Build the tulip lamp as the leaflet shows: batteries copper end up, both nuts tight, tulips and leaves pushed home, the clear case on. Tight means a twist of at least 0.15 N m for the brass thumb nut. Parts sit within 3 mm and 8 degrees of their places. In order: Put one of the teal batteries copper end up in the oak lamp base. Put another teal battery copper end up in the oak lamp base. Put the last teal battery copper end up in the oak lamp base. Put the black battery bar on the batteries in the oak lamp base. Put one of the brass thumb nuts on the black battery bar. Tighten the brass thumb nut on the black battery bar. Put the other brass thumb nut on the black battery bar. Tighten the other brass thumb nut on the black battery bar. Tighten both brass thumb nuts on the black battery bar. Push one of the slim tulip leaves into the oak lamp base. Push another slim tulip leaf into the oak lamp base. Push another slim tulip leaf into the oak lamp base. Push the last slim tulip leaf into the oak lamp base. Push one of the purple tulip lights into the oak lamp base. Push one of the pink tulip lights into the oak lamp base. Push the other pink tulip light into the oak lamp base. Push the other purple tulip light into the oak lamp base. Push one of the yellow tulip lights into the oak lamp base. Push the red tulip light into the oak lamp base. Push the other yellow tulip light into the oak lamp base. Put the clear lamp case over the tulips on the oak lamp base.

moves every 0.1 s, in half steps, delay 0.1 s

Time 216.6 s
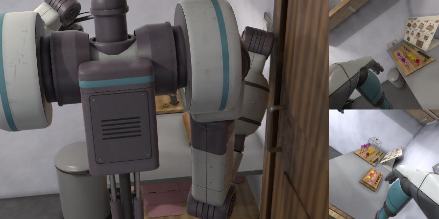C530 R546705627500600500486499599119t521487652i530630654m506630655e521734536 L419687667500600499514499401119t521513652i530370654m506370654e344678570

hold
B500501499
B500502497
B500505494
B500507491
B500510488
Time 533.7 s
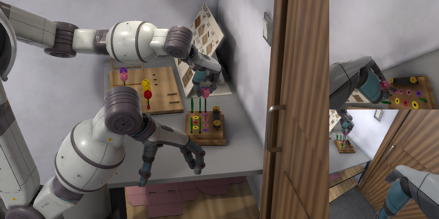C530 R494705528500600501590499543119t521487652i530630654m506630655e403735530 L526729683490598518413500451012t521465653i523421654m509445579e400684702

L500510500
L500510500
L500510500
L500508500
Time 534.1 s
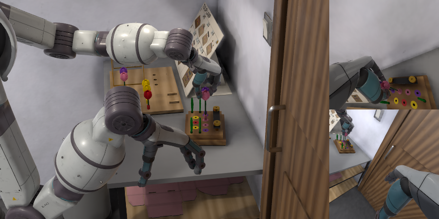C530 R494705528500600501590499543119t521487652i530630654m506630655e403735530 L526731682491598518413500451012t521465653i523421654m509445579e400685702

L500506502
L500504502t502491498m500499499
hold
L500504500
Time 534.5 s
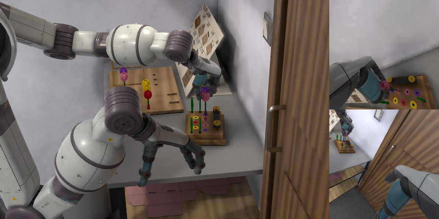C530 R494705528500600501590499543119t521487652i530630654m506630655e403735530 L526732683491598518413500451012t521465653i523421654m509444579e400685702

hold
L500500500
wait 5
Lt502494499i501506499
L500502500t500498500i500502500
Lt500501500i500499500
L500498500
L500488500t500501500i500499500
L500474500t500501500
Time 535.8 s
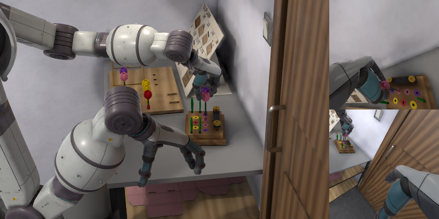C530 R494705528500600501590499543119t521487652i530630654m506630655e403735530 L526732683490598518413500451014t521466653i523419655m509444579e400685702

L500460500t500504500i499497500
L496454502t500507500i499493500m500501505
L485452509502502502500t500510500i499490500m500500507
L470452521t500507500m500500507
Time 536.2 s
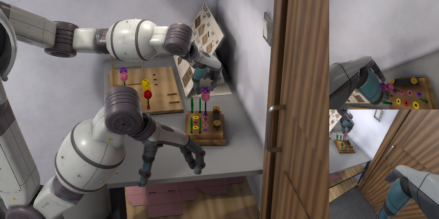C530 R494705528500600501590499543119t521487652i530630654m506630655e403735530 L526723683491598518413501451021t521470653i522414655m509444581e400682704

L450456540504500502500m500500507
L431464556504500502500m500501506e443480555
L414476567506500505500m500501506e426480562
L405482574506500505500e414482563
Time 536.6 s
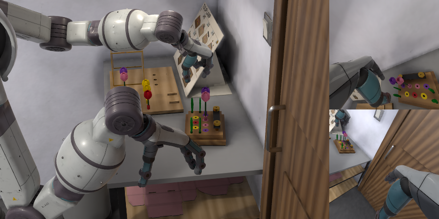C530 R494705528500600501590499543119t521487652i530630654m506630655e403735530 L514715692490597521412501452029t521476653i522408655m509445590e389678714

L401492575506500505500e406484558
L399498577505498507500e403480555
L399500577507498507500e401474549
L399506577507500507500e397472547
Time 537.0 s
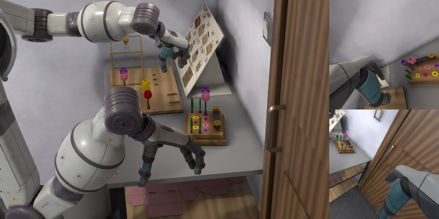C530 R494705528500600501590499543119t521487652i530630654m506630655e403735530 L493713708487596526412501452029t521476653i522408655m509445592e368675726

L401508577508500505500e396468543
L401516577507500507500e394466537
L401516577506500505500e395460531
L403522576506500505500e397456527
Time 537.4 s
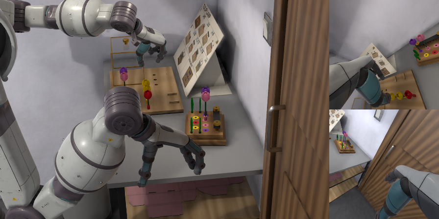C530 R494705528501600501590499543119t521487652i530630654m506630655e403735530 L472715724484594532412501452029t521476653i522408655m509445592e346667734

L410532568506500505500
L420536561506500505500
L439542549
L459546532502500502500
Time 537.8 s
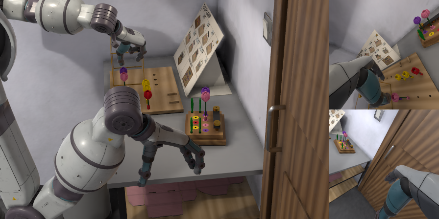C530 R493705528501600501590499543119t521487652i530630654m506630655e403735530 L454721738481592535412500453029t521476653i522408655m509445592e328660737

L478542516
L491534507
L498520502
L500510500
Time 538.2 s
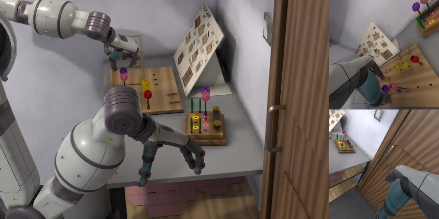C530 R494705528500600501590499543119t521487652i530630654m506630655e403735530 L449729741481591536412500453029t521476653i522408655m509445592e325661736

hold
hold
hold
L502512498500498500500t500497500i500505500
L502522498t500495500i500506500
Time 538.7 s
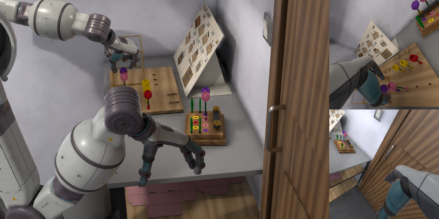C530 R494705528500600501590499543119t521487652i530630654m506630655e403735530 L449730741481591536412500452029t521476653i522408655m509445592e326661736

L502530496i500506500
L502530498t500496500i501506500
L500526498t500496500i501506500
L498518500i501506500
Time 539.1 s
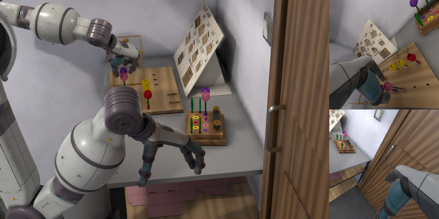C530 R494705528500600501590499543119t521487652i530630654m506630655e403735530 L450736741480591535412500452020t521471653i523416655m509445592e327664735

Lt500496500i501506500
Lt500496500i500506500
Lt501500500i500502500
Lt501496499i501504498m500500499
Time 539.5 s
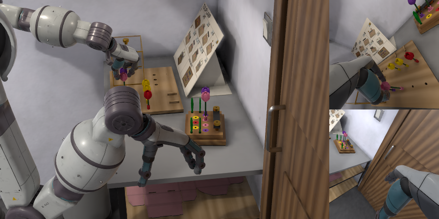C530 R494705528500600501590499543119t521487652i530630654m506630655e403735530 L450738741480591536412500452015t521468653i523421656m509445592e326665735

Lt501493498i501507497m500501496
Lt501490498i501508497
L500488500m500500496e504490504
L500476500i501508498m500500496
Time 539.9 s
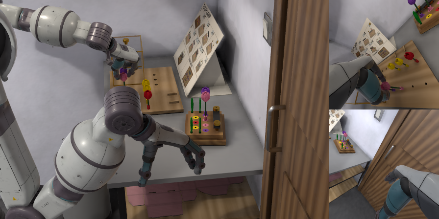C530 R494705528500600501590499543119t521487652i530630654m506630655e403735530 L450738741480591536412500452013t521467653i524423654m509446589e327664735

L501462494m500500496
L502454482m500500496
L508452459
L514456437m500500496
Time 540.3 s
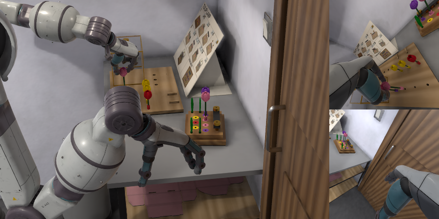C530 R494705528500600501590499543119t521487652i530630654m506630655e403735530 L450729739481591536412500452013t521467653i524423654m509446584e327662736

L522462416
L531464402m500500496e561534487
L544470393e582542481
L554474394m500499498e595548472
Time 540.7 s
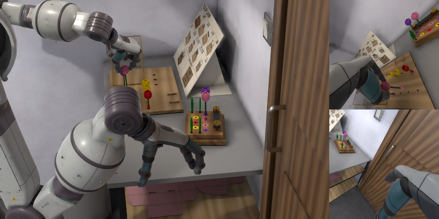C530 R493705528500600500590499543119t521487652i530630654m506630655e403735530 L455721720481592536412501452013t521467653i524423654m509446580e338668734

L561478397e606552465
L569482400e612548460
L577488407e617544452
L584484413e617534448
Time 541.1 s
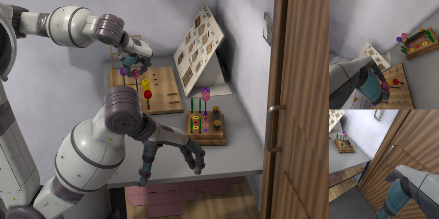C530 R493705528500600500590500543119t521487652i530630654m506630655e403735530 L468717699481591535412500452013t521467653i524423654m509445579e361678726

L592490420502500500500e615526444
L597496428e612520442
L604496439e608512439
L607500445e602506439
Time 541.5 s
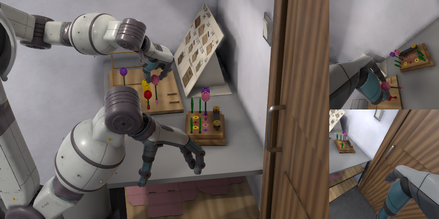C530 R494705528500600500590499543119t521487652i530630654m506630655e403735530 L488715683480591536413500452013t521467653i524423654m509445579e385683714

L612504456e596500438
L612512464e588496440
L607518475e577494445
L596524485e563494451
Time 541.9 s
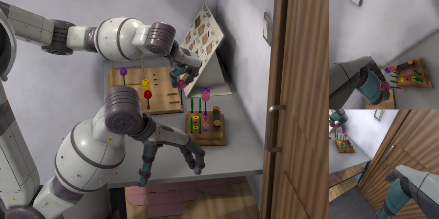C530 R494705528500600500590499543119t521487652i530630654m506630655e403735530 L511717674479591536413499451013t521467653i524423654m509445579e404682701

L575532495e544498462
L554534499e525502470
L528536503e508506483
L510530503
